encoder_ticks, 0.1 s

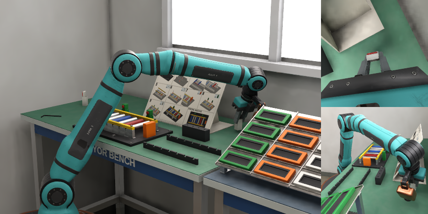R joints 20 25 77 23 88 65, 852 -190 877, -2 42 -91, 100 5 0, 25. Base. Camera -496 -1936 1508, 46 85 -25, 88 -48 -1
2272,2337,2923,2310,3048,2783,25,0,0,2048

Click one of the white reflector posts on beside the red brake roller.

2286,2273,2980,2313,3049,2798,0,0,0,2048
